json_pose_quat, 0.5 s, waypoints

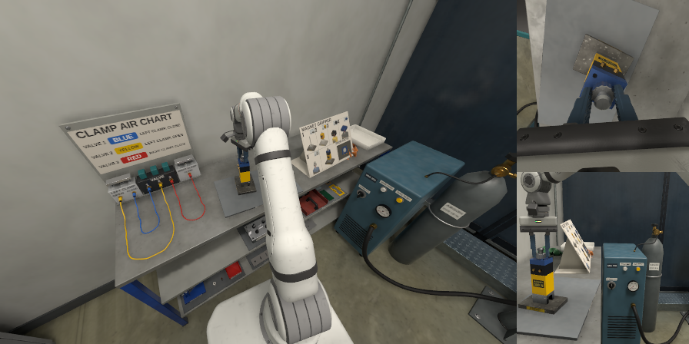R 677 -83 200, 0 0 -100, 93 37 0, 31. Camera 2 118 727, 69 -29 -66, -39 -92 0
{"arm": {"position": [0.677, -0.083, 0.200], "rotation": [0.000, 0.562, 0.827, 0.000], "gripper": 0.031}}

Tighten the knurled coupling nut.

{"arm": {"position": [0.676, -0.084, 0.200], "rotation": [0.000, 0.912, 0.410, 0.000], "gripper": 0.023}}
